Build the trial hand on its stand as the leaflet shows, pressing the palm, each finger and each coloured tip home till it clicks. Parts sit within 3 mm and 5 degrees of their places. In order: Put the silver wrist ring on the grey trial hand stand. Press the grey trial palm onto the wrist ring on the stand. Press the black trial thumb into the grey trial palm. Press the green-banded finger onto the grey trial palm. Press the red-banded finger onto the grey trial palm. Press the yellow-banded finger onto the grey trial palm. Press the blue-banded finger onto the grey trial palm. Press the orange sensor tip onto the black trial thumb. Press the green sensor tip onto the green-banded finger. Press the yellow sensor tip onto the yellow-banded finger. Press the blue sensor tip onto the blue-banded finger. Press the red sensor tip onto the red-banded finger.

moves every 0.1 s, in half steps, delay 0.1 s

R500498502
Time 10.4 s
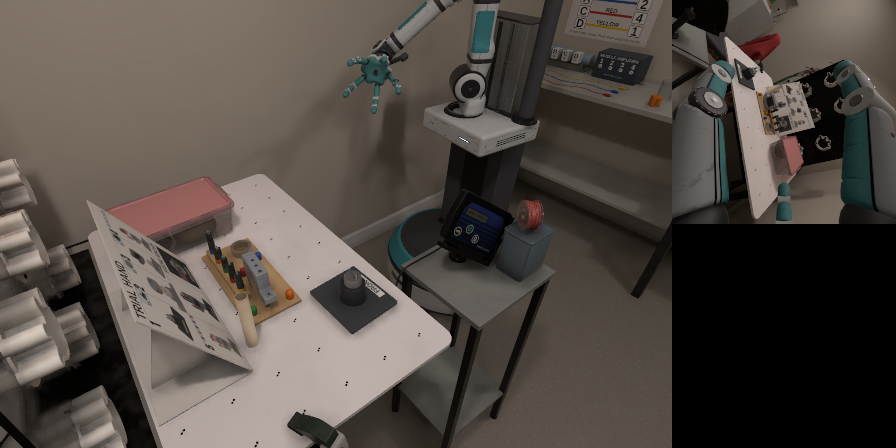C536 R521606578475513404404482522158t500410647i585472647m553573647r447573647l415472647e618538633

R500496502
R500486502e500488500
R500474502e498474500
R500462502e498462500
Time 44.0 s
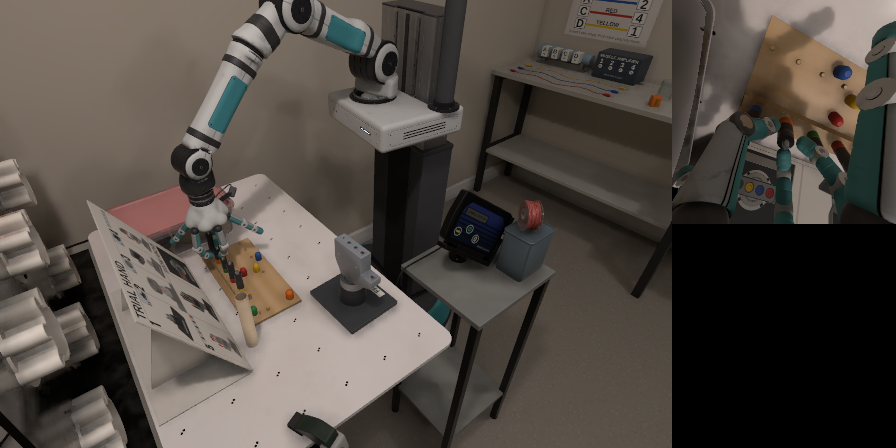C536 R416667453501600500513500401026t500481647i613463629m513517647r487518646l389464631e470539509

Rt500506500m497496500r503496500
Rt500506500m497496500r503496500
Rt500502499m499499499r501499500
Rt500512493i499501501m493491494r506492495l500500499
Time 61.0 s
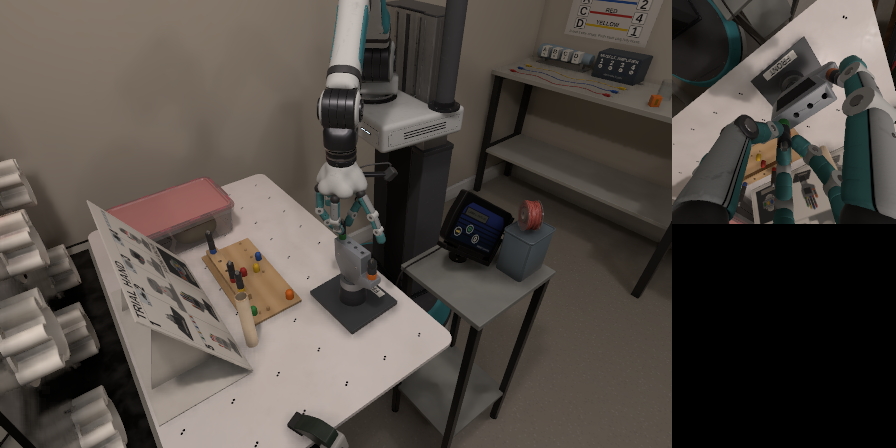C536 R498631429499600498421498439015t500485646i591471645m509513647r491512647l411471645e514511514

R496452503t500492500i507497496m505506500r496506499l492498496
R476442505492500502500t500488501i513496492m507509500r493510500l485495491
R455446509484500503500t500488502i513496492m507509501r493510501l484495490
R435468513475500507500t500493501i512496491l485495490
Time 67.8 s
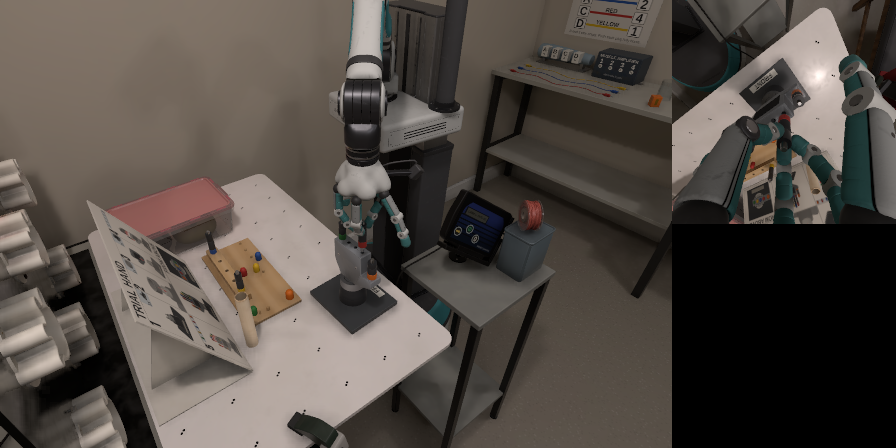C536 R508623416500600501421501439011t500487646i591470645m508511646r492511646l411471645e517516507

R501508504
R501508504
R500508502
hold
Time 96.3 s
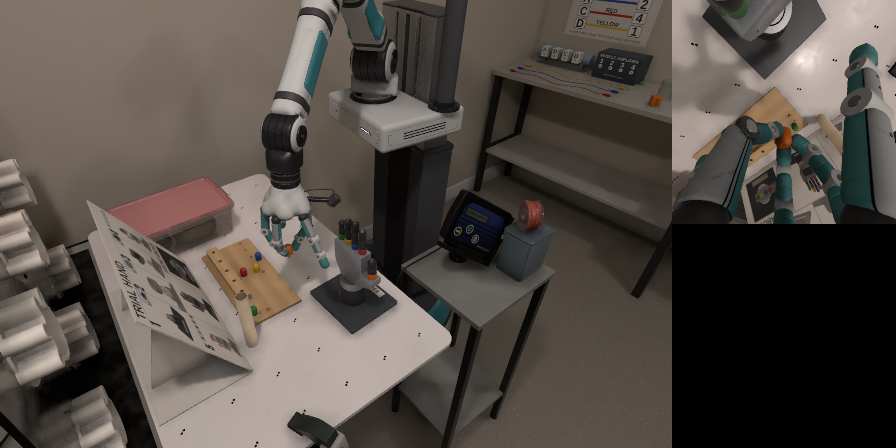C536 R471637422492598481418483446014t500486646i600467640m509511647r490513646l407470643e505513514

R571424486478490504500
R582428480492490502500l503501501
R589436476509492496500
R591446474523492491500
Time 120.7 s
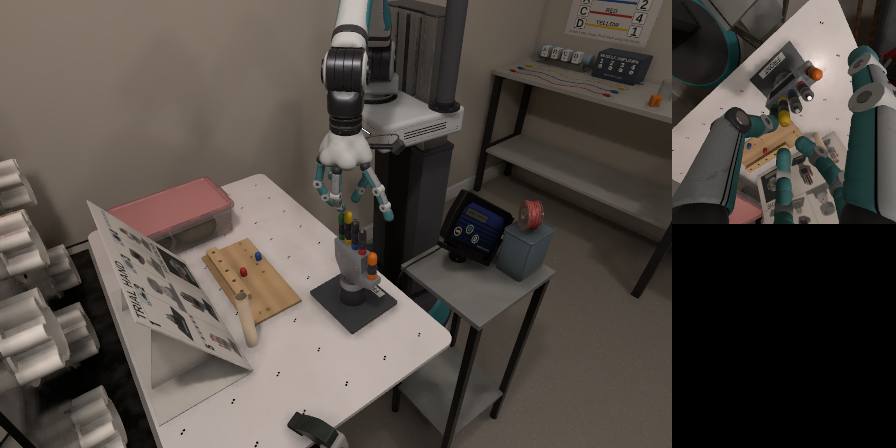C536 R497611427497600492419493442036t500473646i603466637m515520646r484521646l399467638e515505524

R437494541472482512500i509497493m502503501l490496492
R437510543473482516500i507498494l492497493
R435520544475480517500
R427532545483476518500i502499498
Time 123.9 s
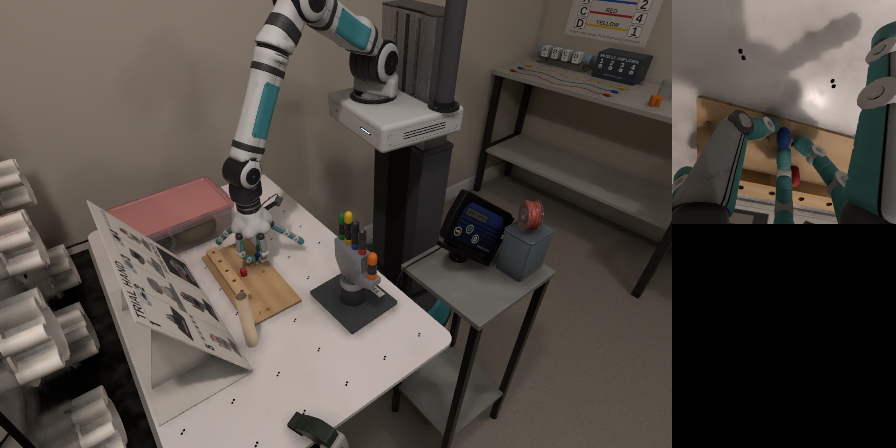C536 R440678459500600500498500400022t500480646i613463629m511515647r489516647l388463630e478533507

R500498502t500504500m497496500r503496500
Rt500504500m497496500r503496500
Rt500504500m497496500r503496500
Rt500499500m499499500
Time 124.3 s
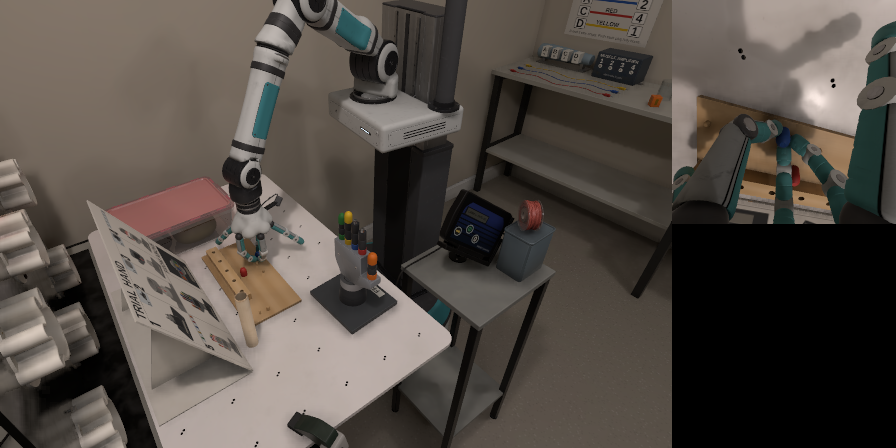C536 R440678459500600500498500400014t500484647i613463629m508511647r491512647l388463630e478533507

R500498502t500506496i498501501m496495496r504495496l501500501
R500494502t500512493i495502504m493491493r507491493l506502505
R500474502t500518489i494502505m491488490r509488490
R500450502498500500500t500516490i494502505m492489491l506502505
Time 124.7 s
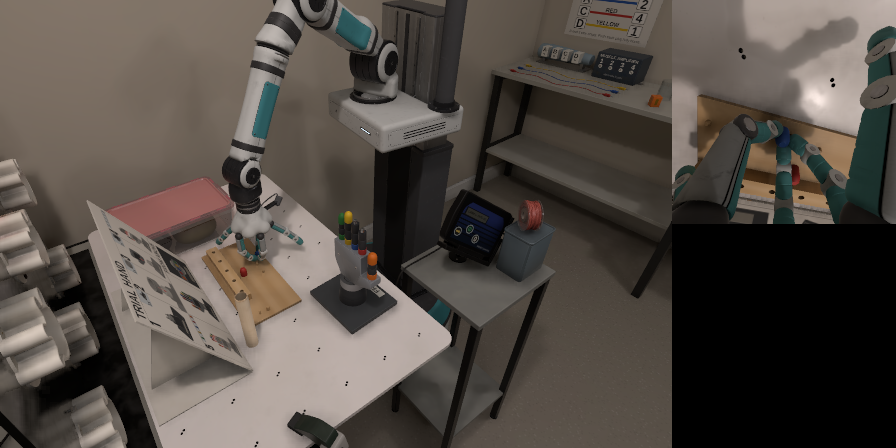C536 R440675459500600500497500400011t500485646i609465632m507510646r492510646l392465633e479531508

R504420501496502503500t500516491i494502505m492488492l506502505
R506402501493506505500i494502505l506502505
R514400497482510512500i494502504l506502504
R521410494473512518500i494502504l506502504
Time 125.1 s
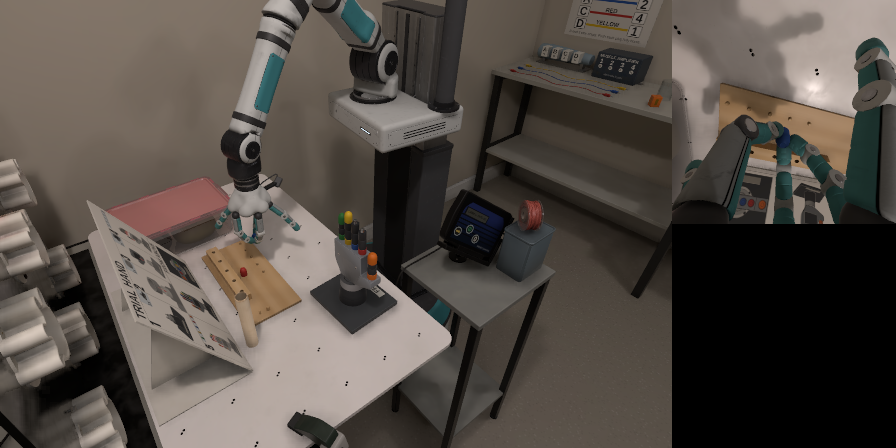C536 R441657458494600493494493400010t500485646i602467638m507510646r492510646l398467638e486518517

R531418490469514518500i494502504l506502504
R538424484470514514500i493502504l507502504
R546420476475516507500i493502504l506502504
R555416471480520500500
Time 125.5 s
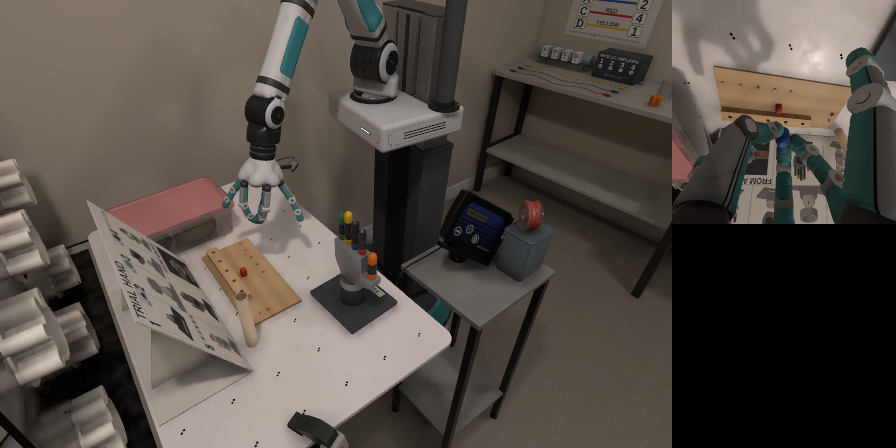C536 R449640454482595474485471406010t500485646i594469643m507510646r492510646l406469643e499506529

R564416465484522493500i495502503l503501502
R571422459489522488500l501501500
R575428456493522485500
R578434454493524483500
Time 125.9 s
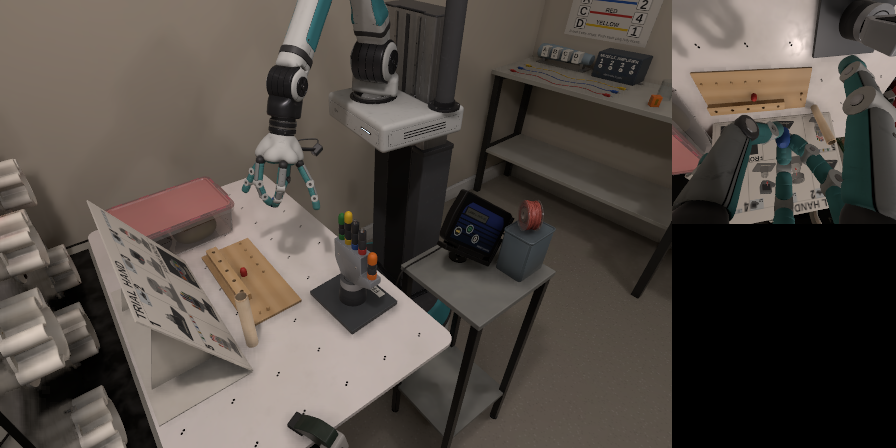C536 R464623445483593468467465413010t500485646i590471645m507510646r492510646l408470644e509501536

R582440453493524483500m493487491l502501501
R586448452495522483500
R587454448503520483500
R585464448515518481500
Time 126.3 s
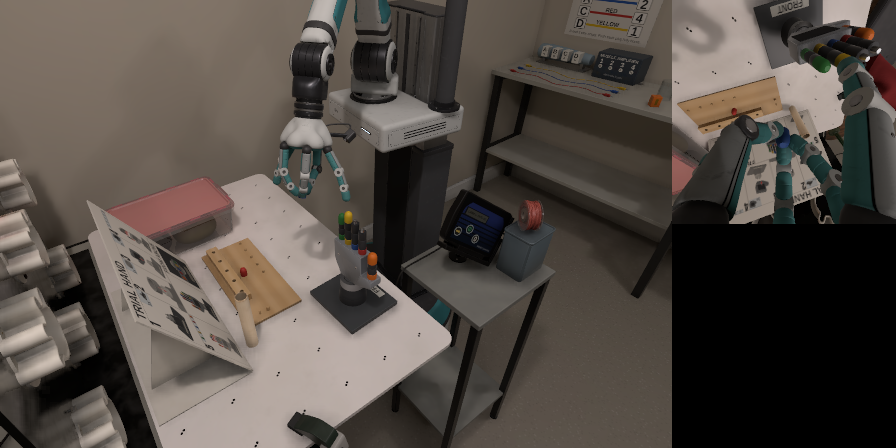C536 R482612434489594469448468421010t500485646i589471646m507510646r492510646l410471645e514500537

R578476452525516483500
R569488456529514484500
R567504456532512487500
R565520458531512490500
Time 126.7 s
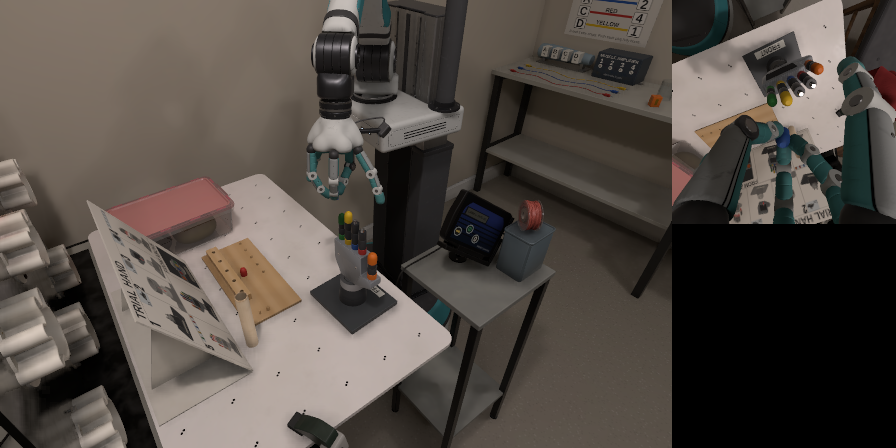C536 R498609424497599490437490423010t500485646i589471646m507510646r492510646l410471645e515506523

R547536472521508494500
R524540489510506498500
R508526500
hold
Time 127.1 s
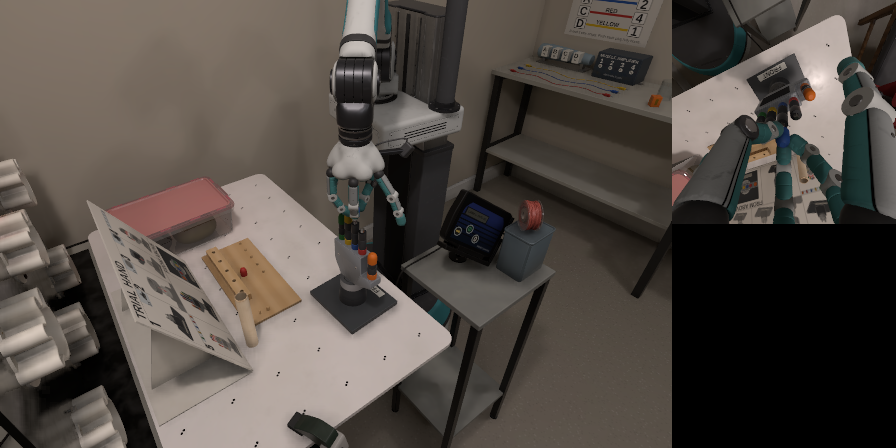C536 R505617420499600500433500426010t500485646i589471646m507510646r492510646l410471645e516512513

R499498504500500498500
R500498502
hold
R500498502
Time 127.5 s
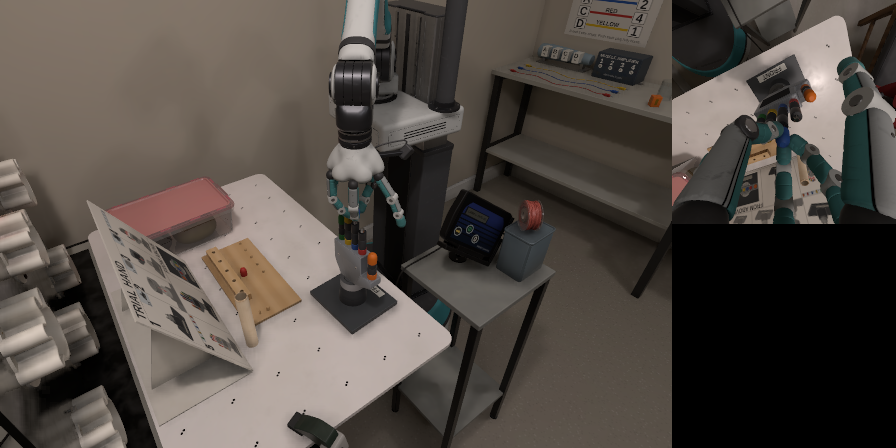C536 R505617420500600501433501426010t500485646i589471646m507510646r492510646l410471645e516512512

Rt500516490r508489493l501500500
hold
R499496504
hold
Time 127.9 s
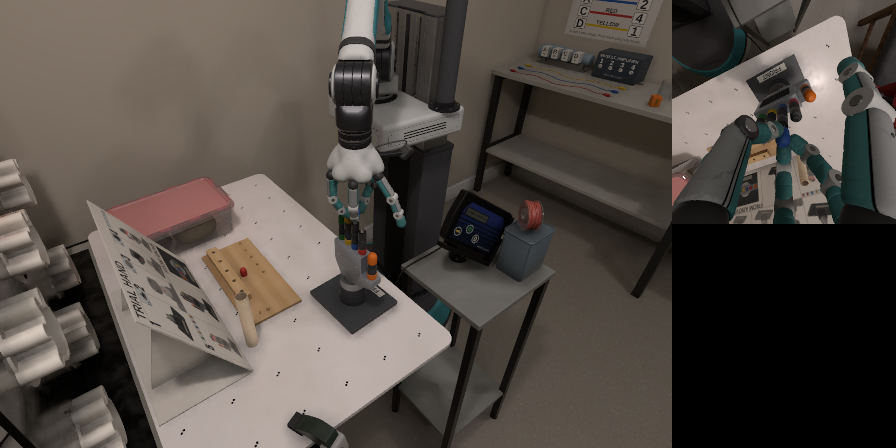C536 R505617420500600500433500426010t500485646i589471646m507510646r492510646l411471645e516512512

hold
hold
R501502504498500500500
R501504504496500499500
R501506504
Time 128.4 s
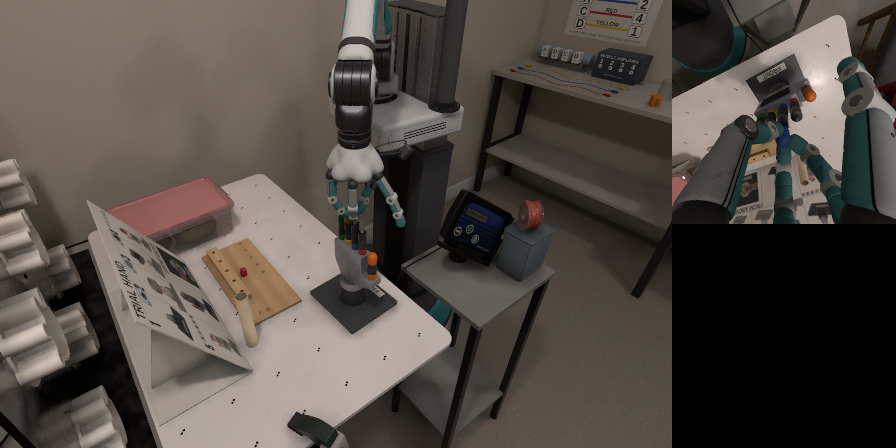C536 R505617420501600499433500426010t500485646i589471646m507510646r492510646l411471645e516512513

R501508504
R500508502
R500508502
hold
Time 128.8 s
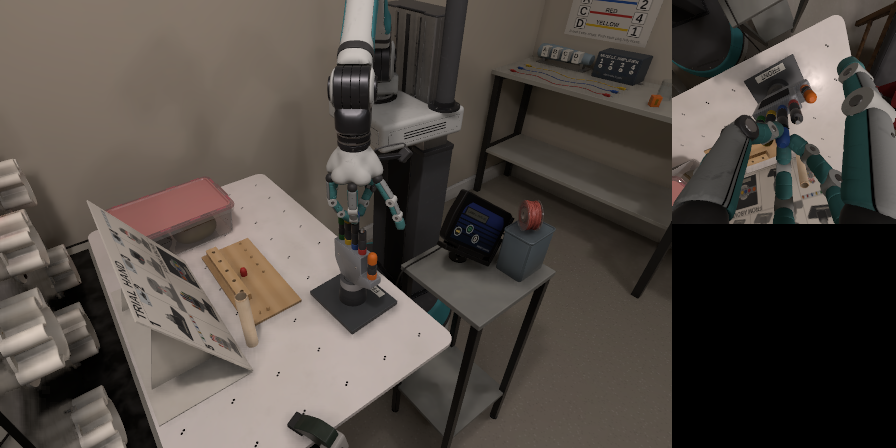C536 R505619420501600499433499426010t500485646i589471646m507510646r492510646l411471645e516512512

hold
hold
R501508504
R501514504
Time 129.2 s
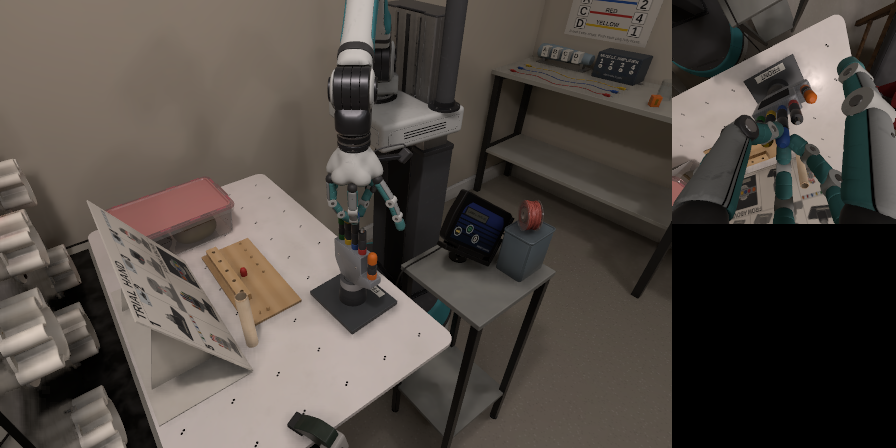C536 R505619420501600498433499426010t500486646i589471646m507510646r492511646l411471645e516512512

R501518504
R501520504
R501518504m494487492r508488492
R501510504
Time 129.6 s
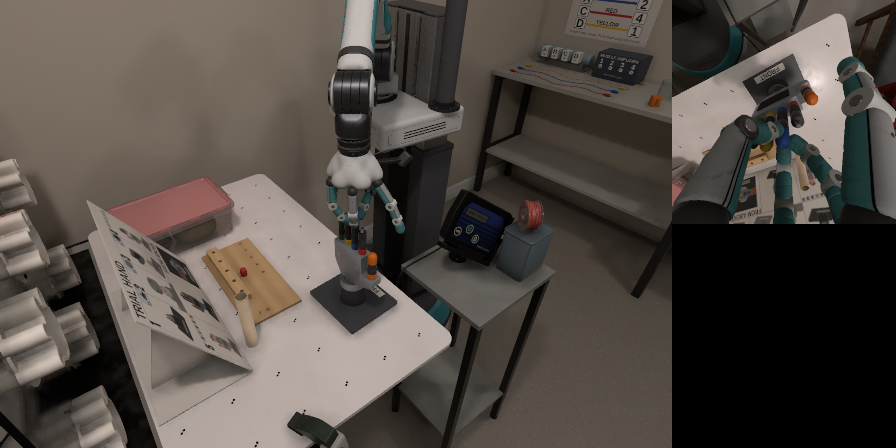C536 R505621420501600498433499426010t500486645i589471646m507510646r492510646l411471645e516513512

R501504504
R501498504
R500498502
hold
R501498504
hold
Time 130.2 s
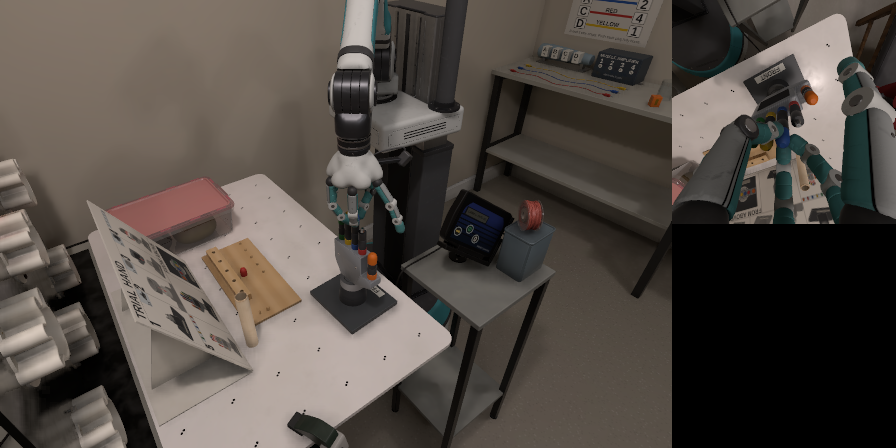C536 R505621420501600499433499426010t500485646i589471646m507510646r492510646l411471645e516512512

Rt500512493m495491494r506491494
R500500502t500504498m498497498r502497498
Rt500499500m501500500r499500500
Rm501500500
R501498504t500499500m501501500r500501500
Rr500501500
R501492504t500497500m502502500r498503500
R500472502t500493500i508497496m506508500r495507500l492497496
R496452503498502500500t500491500i513496492m507509500r494509500l487496492
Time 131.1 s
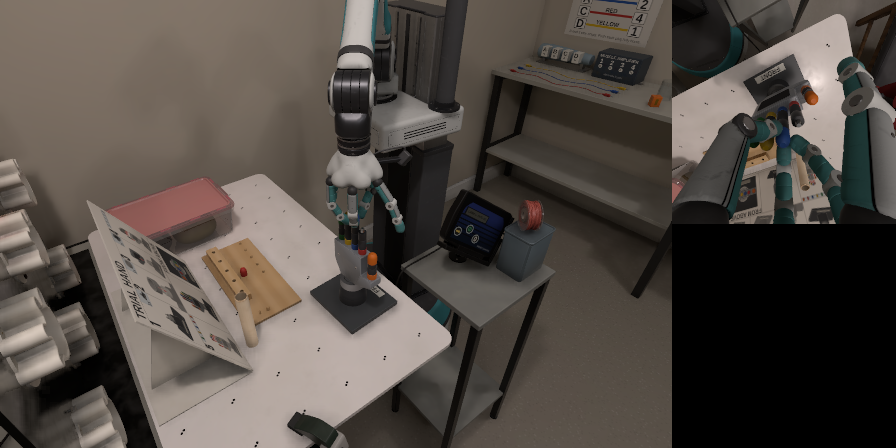C536 R505620420501600499433500426017t500482646i589471645m509512646r490513647l411471645e516512513

R482448510492510502500t500494500i516495489m505507500r495507500l487496492
R463456518486518503500i514495489l487496491
R438484529474530503500i512496491r499501500l490497493
R419514535462538504500i507498495l493497495
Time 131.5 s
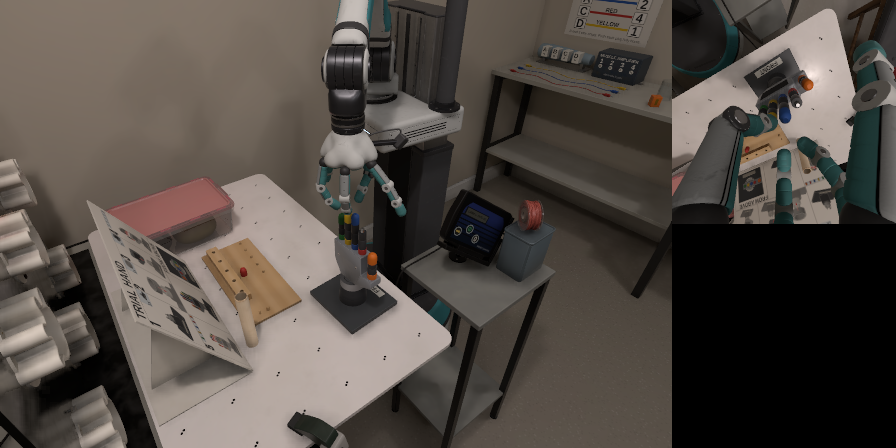C536 R499610422499600491426493433034t500475646i606465635m515520646r485521647l396467636e515506522

R414536538458544504500i505499496l495498496
R415546535462550502500l495498496
R417554533473556495500
R417558533484560491500i502499498
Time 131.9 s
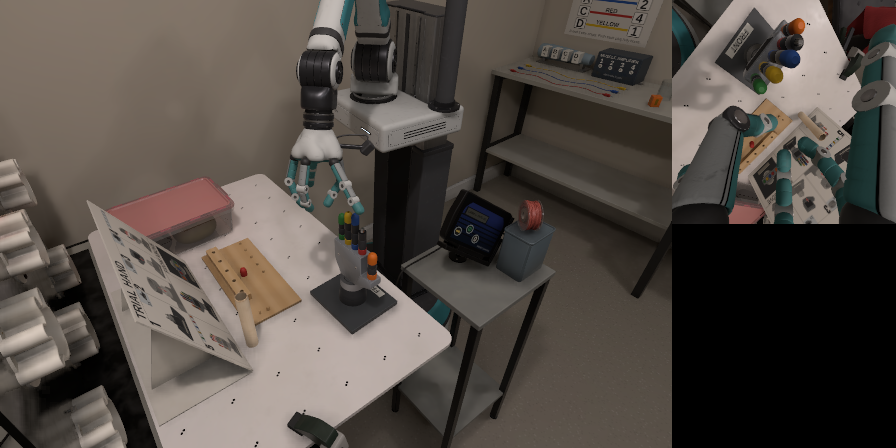C536 R480618428490593466408478467034t500475646i611464631m515520646r485521647l389464630e511503530

R416564531491562487500
R418564531491562485500
R422566530491562485500
R424568529491562485500
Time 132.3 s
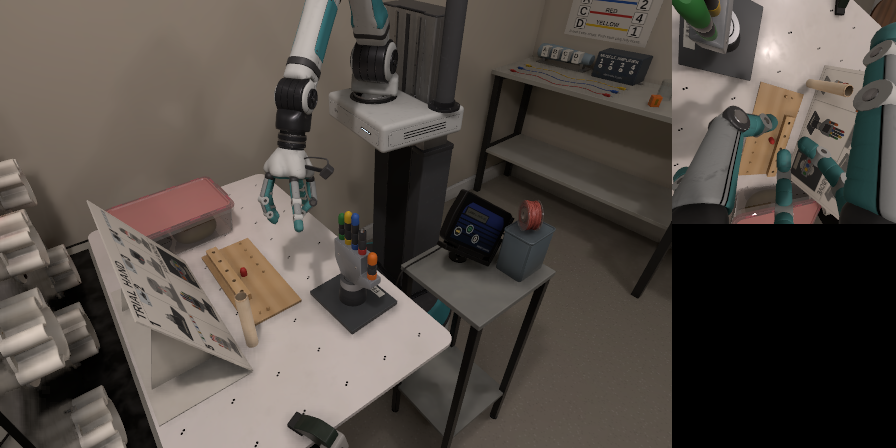C536 R462632434483592465402487513034t500475646i613463629m515520646r485521647l387463629e503507525

R426572527493562483500
R426574527498560482500
R430576526510556480500
R435576523522550475500
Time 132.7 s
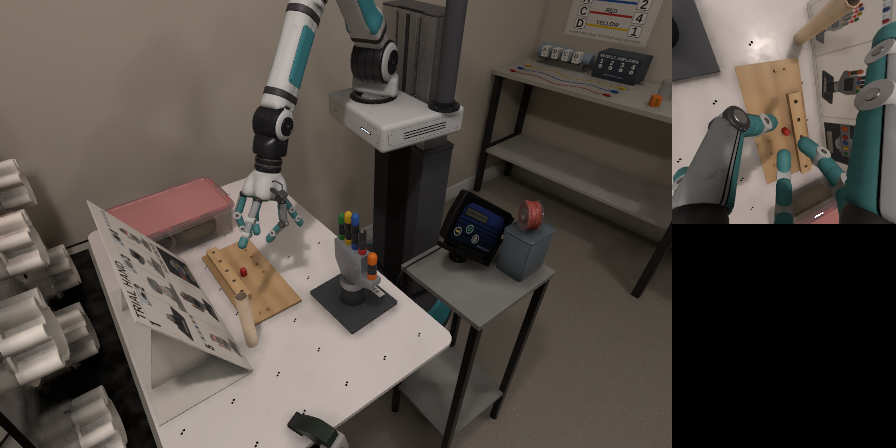C536 R446648440481594471417500555034t500475646i613463629m515520646r485521647l387463629e492516516

R442578518529546472500
R452578516527540474500
R468568513519528484500
R485550507509518494500
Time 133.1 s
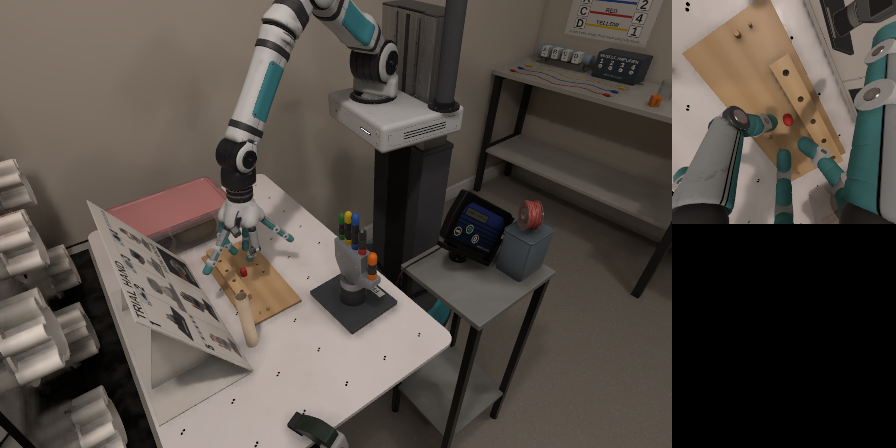C536 R435666444495600494439501579034t500475646i613463629m515520646r485521647l387463629e480533506

R495524505
R501506504500502500500
hold
hold
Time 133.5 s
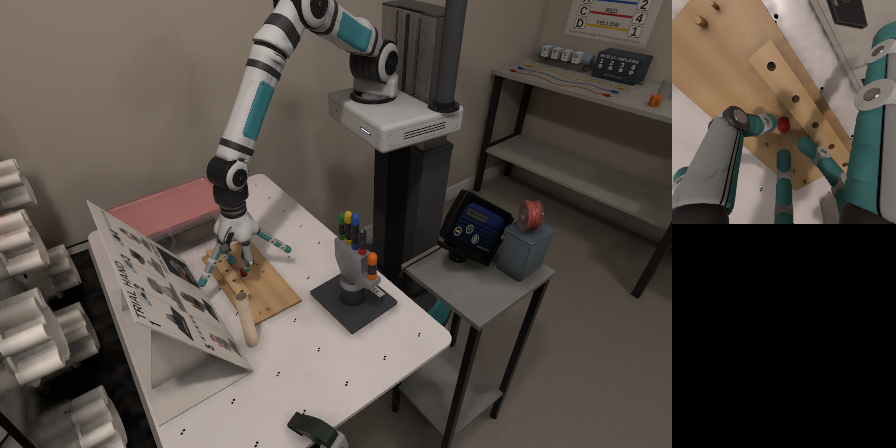C536 R434671445496600497443500582034t500475646i613463629m515520646r485521647l387463629e479535504

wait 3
R502498502
hold
hold
R500498502
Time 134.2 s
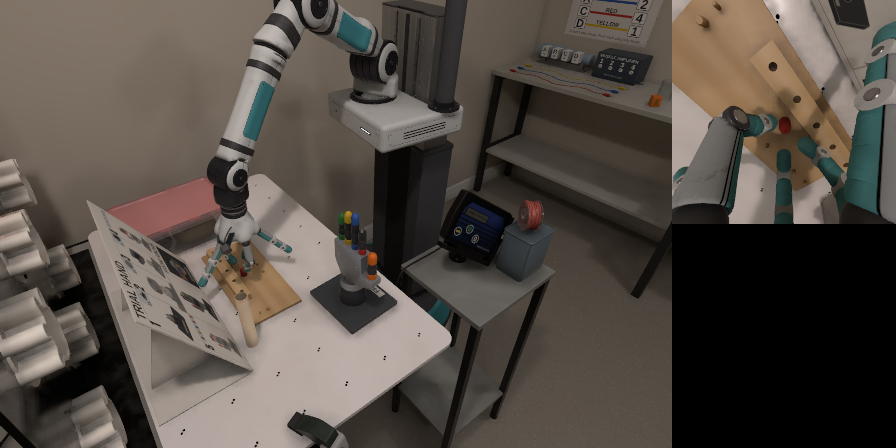C536 R434671444496600497443500582034t500475646i613463629m515520646r485521647l387463629e479535504

hold
R500504502t500502500m498498500r502497500
R498516502t500504500m498497500r503496500
R498524502m498497500
R501528504t500504500m498497500r503496500
R500520502t500504500m497497500r503496500
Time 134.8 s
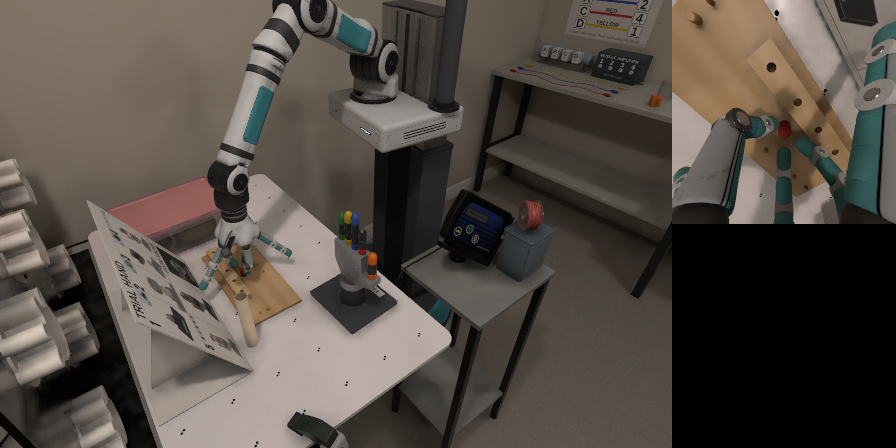C536 R434675445496600497443500582027t500478646i613463629m513518646r487517647l387463629e477539503

Rt500504500m497497500r503496500
Rt500504501m498496501r503496500
Rt500504501m498496501r503496500
Rt500504500m498496500r503496500
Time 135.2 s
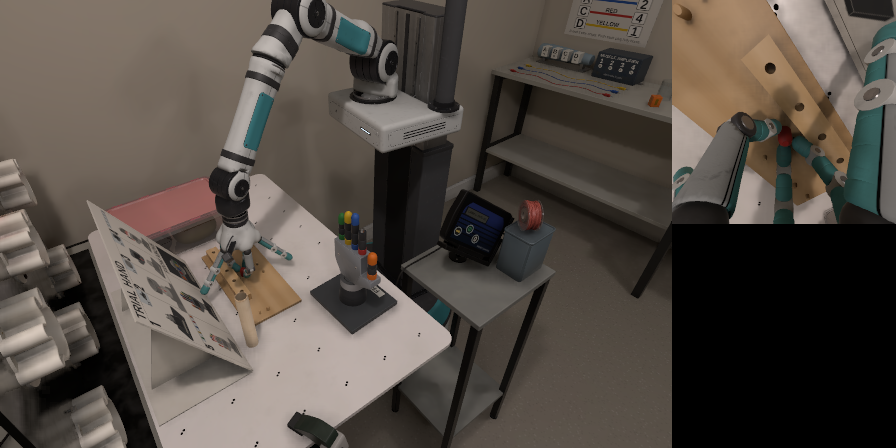C536 R434677444496600497443500582018t500483647i613463629m510514647r490513647l387463629e477539502

Rt500506500m496495500r504495500
Rt500502499m499498499r501498499
Rt500507496i498500501m496494496r504495496l501500501
Rt500514491i496501504m492489492r507490492l504501504
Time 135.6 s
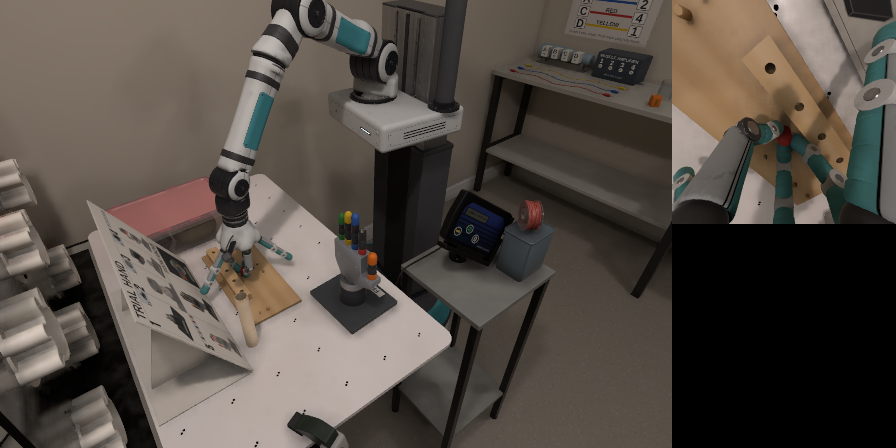C536 R434677445496600497443500582013t500485648i613463629m509512648r492511648l387463629e477539502

R502486502t500518489i493502506m490486490r510487490l507502506
R502464502498496502500t500517489i493503506l507502506
R514438499493488507500i493503505l506502505
R531418494482476514500i494502505l506502505
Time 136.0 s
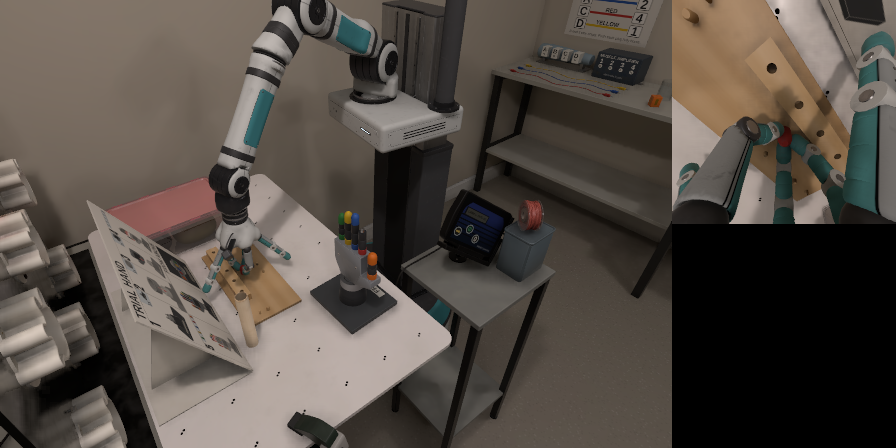C536 R434673444495600496441500581011t500486646i605466636m508511647r493510646l394465635e480534505

R547408489474466522500t500516490i494502504l506502505
R558410486469458527500i493502504
R568414482473452526500i498501501
R573414477484446524500
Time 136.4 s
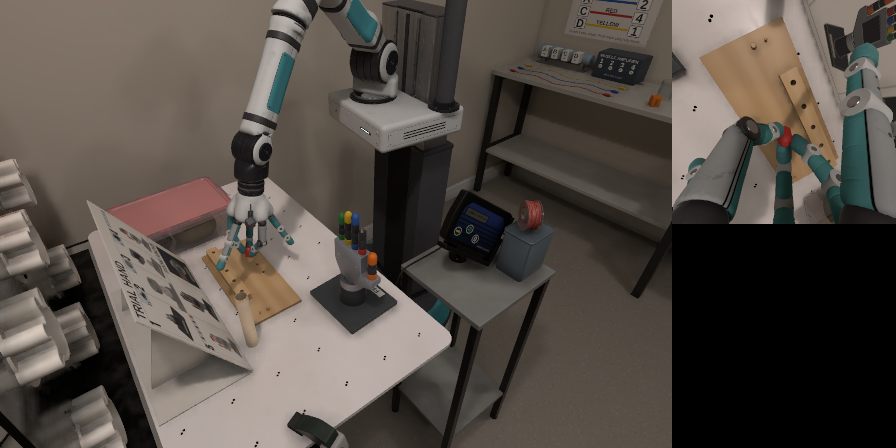C536 R444654441482595474421503562011t500486646i595469643m508511647r493510646l400467640e493516516

R578416472498442519500
R580418472505440515500
R582422471507438513500
R584424471507438513500
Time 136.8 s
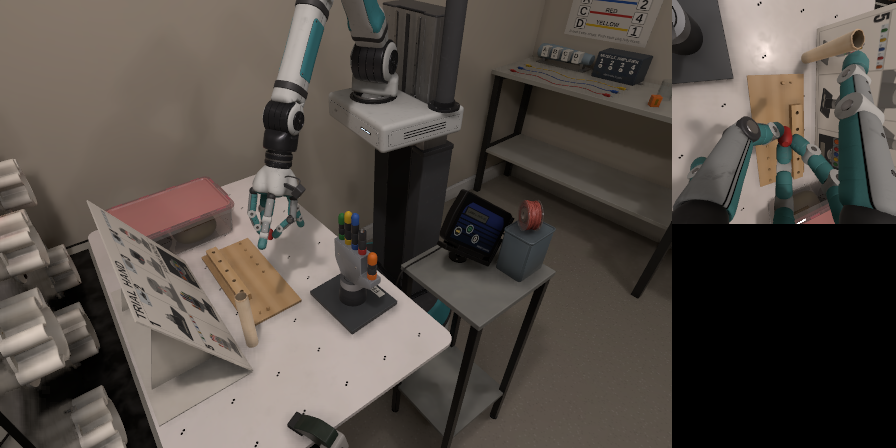C536 R461636434483592464403491523011t500486646i595470643m508511647r493510646l400467640e504507524

R585428469507438513500
R589430468507438513500
R591432467510438510500
R593436465522442506500
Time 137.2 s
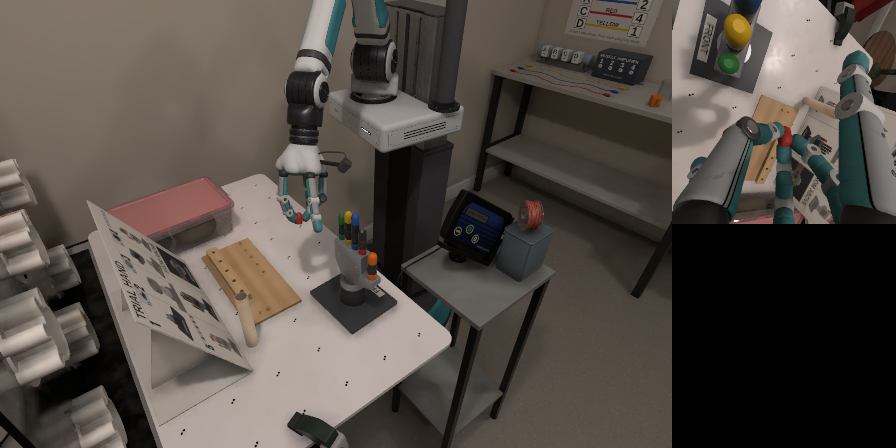C536 R480621427491592463405481476011t500486646i595470643m508511647r493510646l400467640e512503529

R593446463533448500500
R592458461542454496500
R583480465540462494500
R568508472530470496500
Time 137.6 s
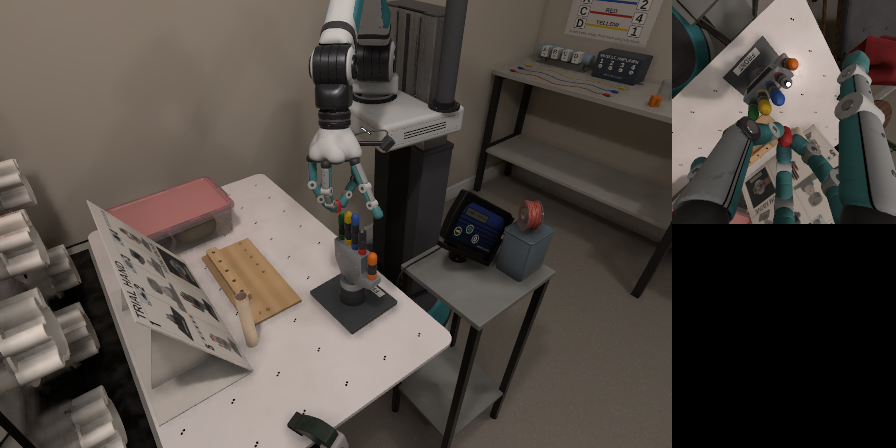C536 R500611419501599485421491439011t500486646i595470643m508511647r493510646l400467640e515508519

R546530485518480496500
R522542496508490498500
R504534501
R501518504
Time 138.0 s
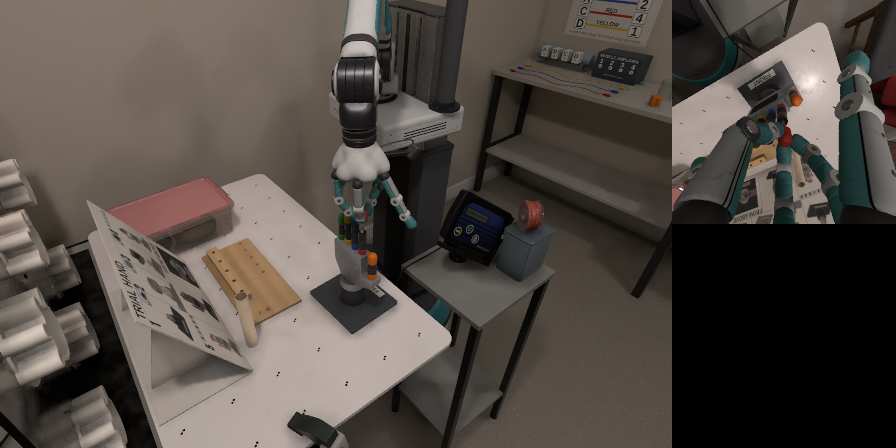C536 R508618416503600497429500429011t500486646i595470643m508511647r493510646l400467640e516513511

R500502502
hold
hold
R499500504496500501500
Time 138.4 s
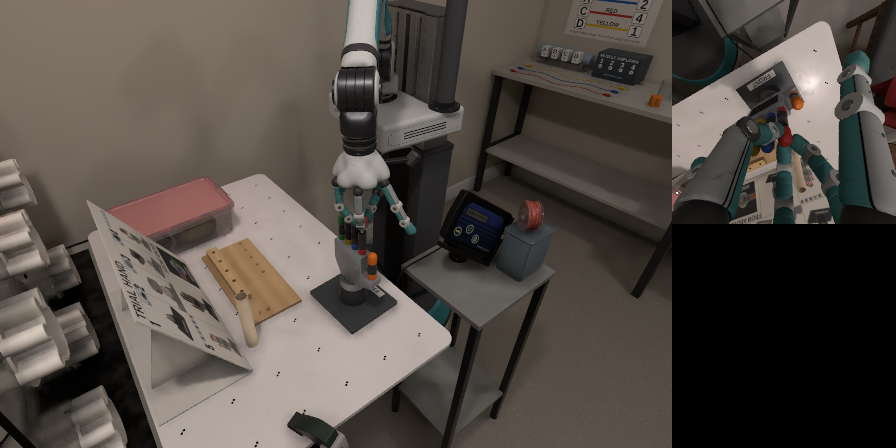C536 R508619416504600496429500429011t500486646i595470643m508511647r493510646l400467640e516513511

R497500507494500501500
R497502507
R498506502498500500500
R500510502
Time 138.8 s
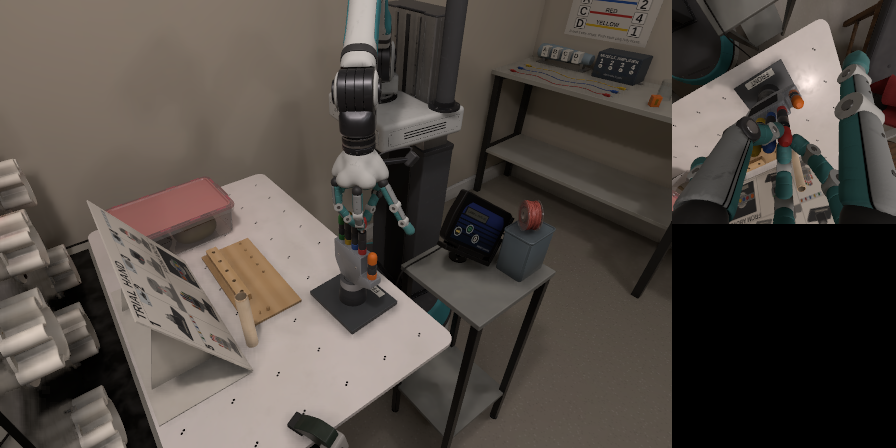C536 R508620416503600494429498429011t500486646i595470643m508511647r493510646l400467640e516513512

R500508502
R500504502
hold
Rt500515491m490487490
hold
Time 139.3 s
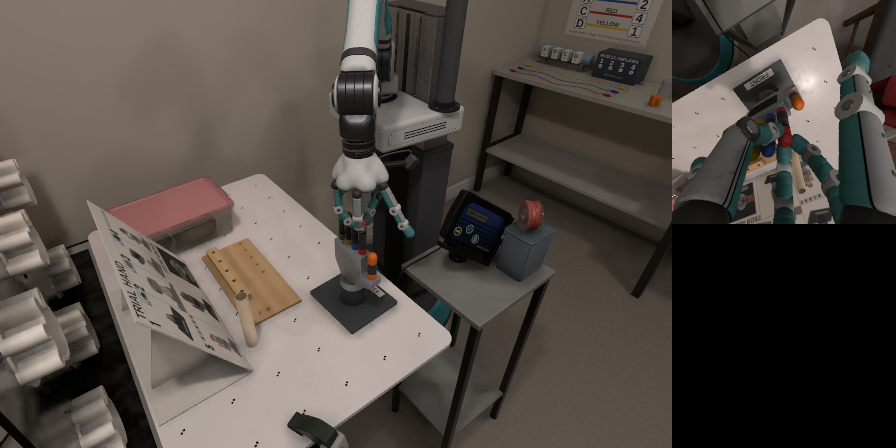C536 R508621416503600494429498429011t500486646i595470643m508511647r493510646l400467640e516513511

R500502502
R500508502
R500512502
R501516504
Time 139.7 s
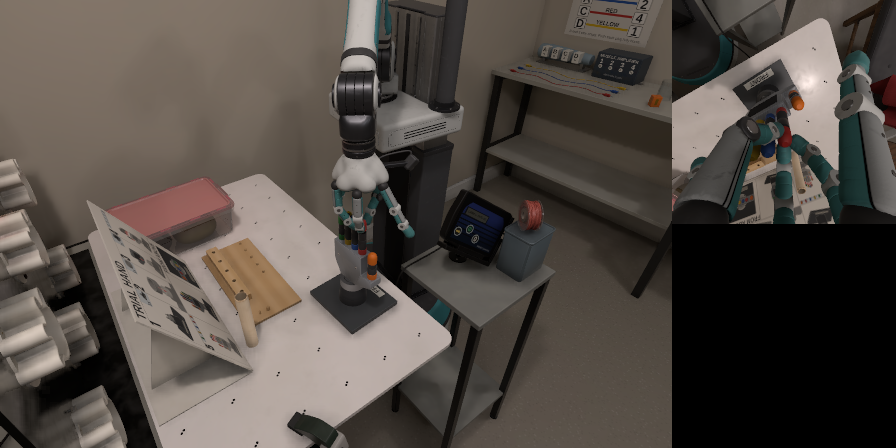C536 R508621416503600494429498429010t500486646i595470643m508511646r493510646l400467640e516513511

R500520502
hold
hold
R501502504
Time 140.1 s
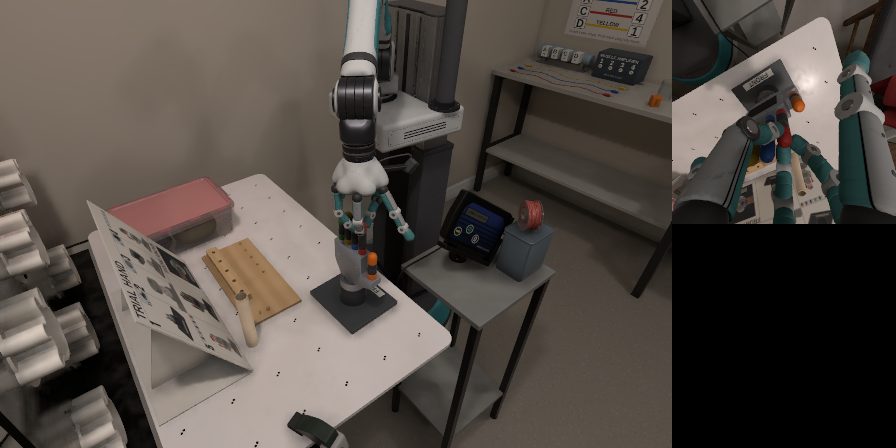C536 R508623416503600493429497429010t500486646i595470643m508511646r493510646l400467640e516513510

R501496504
hold
hold
Rt500512493i504498498m493490493r507491493
Rt500504498i501499499m497497498r503497498
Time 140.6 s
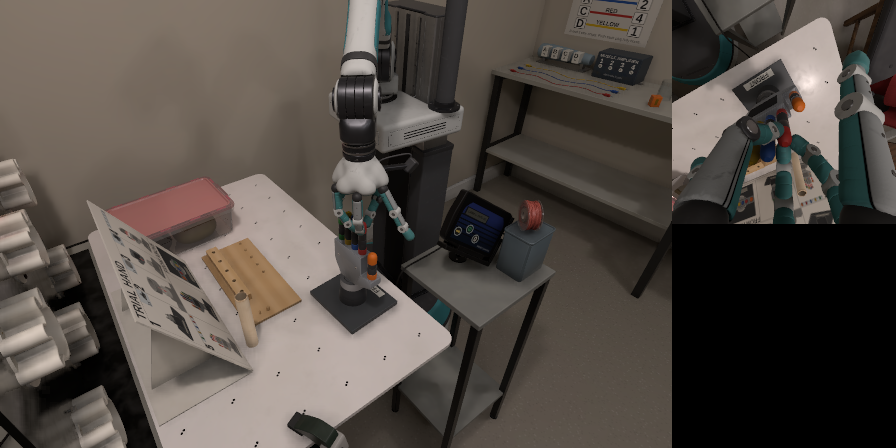C536 R508623416503600494429498429010t500486646i595470643m508511646r492510646l400467640e516513511

Rt500499500i499500500m500501500r499500500
Ri498501502
R500496502t500499500i497502502m500500499r500501500
R500492502i498501502m501500499r500501499
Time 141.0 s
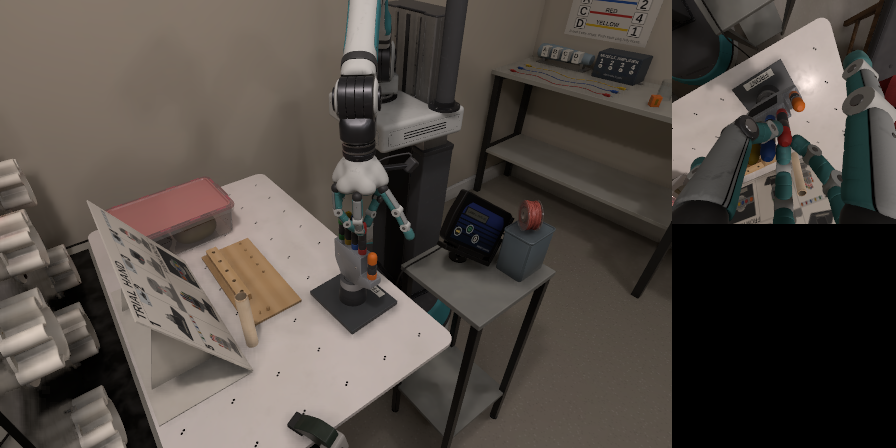C536 R508623416503600494429498429014t500484647i594470643m509513647r491511647l400467640e516513511

R500472502t500497499i501500500m502502499r498503499l498499498
R501448504498500500500t500493500i509497494m505506500r495507500l494498496
R502426510490500502500t500490500i509497494m506508501r494509501l492498494
R502420520482500504500t500489501i512495491m507509501r493510501l490497492
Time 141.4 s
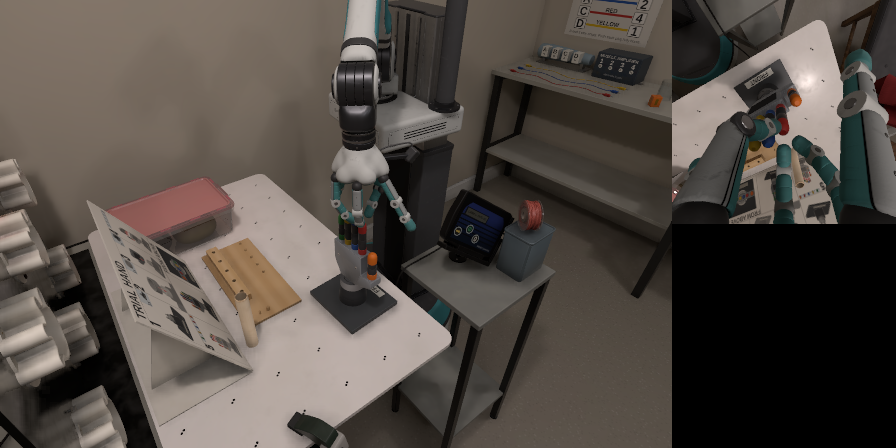C536 R508613417502600491429495429026t500478647i599469641m512517646r488517646l396466637e517510516

R504430532474500503500t500489500i509497493m507509500r493510500l492498493
R504448542468500502500t500489500i505498496m507510500r493510500
R506460558466500503500t500489500i504499497m507510500r493510500l497499497
R507468568468500502500t500488500i504499497m507510500r493510500l496499496
